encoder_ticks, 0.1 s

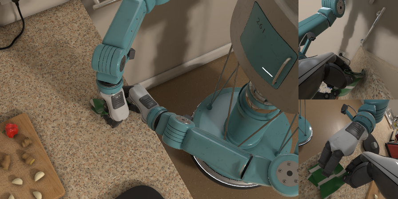R joints 86 7 -72 53 77 -79 -54, 604 -49 967, 22 -36 -91, -3 93 -37, 1, tips 16 40 123, 21 56 124, 4 56 125. L joints 76 25 -89 84 114 -15 -63, 546 -65 947, 36 -46 -81, -3 87 -50, 1, tips 15 -39 123, 21 -54 125, 4 -57 124. Torso joints 316. Camera 788 434 2094, -24 -37 -90, -88 47 4
3024,2123,1223,2654,2919,1153,1431,1,16,40,123,21,56,124,4,56,125,2912,2333,1033,3007,3340,1881,1333,1,15,-39,123,21,-54,125,4,-57,124,316

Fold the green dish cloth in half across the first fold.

3010,2090,1217,2619,2906,1176,1428,0,16,45,121,21,54,123,4,55,124,2870,2349,1070,3003,3348,1859,1285,0,16,-45,121,21,-49,123,4,-56,124,316
